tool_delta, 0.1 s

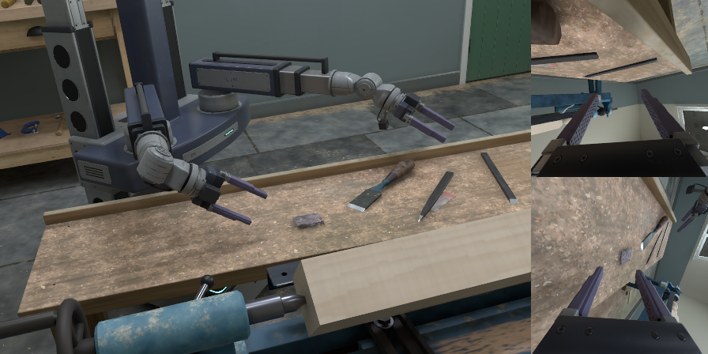R -75 571 1012, 79 59 19, 57 -81 14, 60. L 431 538 1281, 77 45 -45, 51 0 86, 80. Camera 1118, -4 44 90, 100 8 0

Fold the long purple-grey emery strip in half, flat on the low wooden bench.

R500501480492500500500 L500500500500500500500
